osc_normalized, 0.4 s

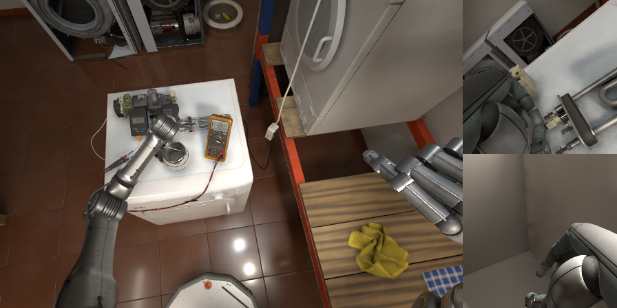R 578 60 663, 30 88 -36, -51 47 72, 14, tips 18 33 148, 18 79 149, 7 52 88, -12 48 78, -25 47 71. L 670 654 11, 3 9 -99, -70 -70 -9, 0, tips 21 -47 127, 23 -64 130, 8 -52 82, -11 -48 73, -25 -47 67. Camera 372 153 965, 31 22 -93, 59 -81 1

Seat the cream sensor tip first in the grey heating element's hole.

[0.000, 0.000, 0.000, 0.000, 0.000, 0.000, 0.76, 0.000, 0.000, 0.000, 0.000, 0.000, 0.000, 0.000, 0.000, 0.000, 0.000, 0.000, 0.000, 0.000, 0.000, 0.000, 0.003, 0.000, 0.066, -0.001, 0.000, -0.007, 1.00, -0.005, 0.019, 0.007, -0.004, -0.017, 0.008, 0.001, -0.001, 0.005, 0.001, 0.001, 0.001, -0.004, -0.001, 0.000]
